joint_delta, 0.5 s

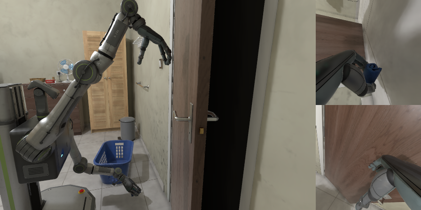R joints 136 34 13 12 -114 -2, 651 -282 1237, 0 0 -100, 100 0 0, 114, tips 18 -13 147, 25 124 148, 5 125 149, -15 125 145, -33 123 122. L joints 7 8 64 68 -38 -134, 615 241 97, 68 9 -72, -18 98 -5, 46, tips 18 -24 148, 25 -87 149, 5 -88 149, -14 -84 145, -32 -102 131. Torso joints 294. Camera 442 -1113 1209, 26 94 -21, 96 -27 0

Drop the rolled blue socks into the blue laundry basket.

R500500499500501500500 L464542651465436611482t501481496i500514497m500508498r500503500l499496498
